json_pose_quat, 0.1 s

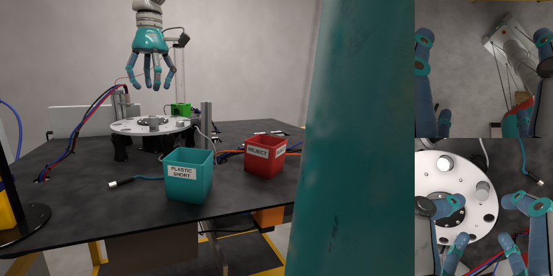R 504 -463 214, 5 0 -100, 52 85 3, 57, tips 0 -36 123, 34 0 123, 0 34 123, -34 0 123. L 419 -7 331, 0 0 -100, 0 -100 0, 126, tips 0 73 123, 73 0 123, 0 -73 123, -73 0 123. Camera 123 -81 234, 47 -83 -30, -87 -50 0
{"right": {"position": [0.504, -0.463, 0.214], "rotation": [0.025, 0.269, 0.963, 0.006], "gripper": 0.057, "thumb": [0.000, -0.036, 0.123], "index": [0.034, 0.000, 0.123], "middle": [0.000, 0.034, 0.123], "ring": [-0.034, 0.000, 0.123]}, "left": {"position": [0.419, -0.007, 0.331], "rotation": [0.000, 1.000, 0.001, 0.000], "gripper": 0.126, "thumb": [0.000, 0.073, 0.123], "index": [0.073, 0.000, 0.123], "middle": [0.000, -0.073, 0.123], "ring": [-0.073, 0.000, 0.123]}}

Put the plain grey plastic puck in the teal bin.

{"right": {"position": [0.507, -0.465, 0.214], "rotation": [0.037, 0.269, 0.962, 0.012], "gripper": 0.044, "thumb": [0.000, -0.034, 0.123], "index": [0.033, 0.000, 0.123], "middle": [0.000, 0.033, 0.123], "ring": [-0.033, 0.000, 0.123]}}
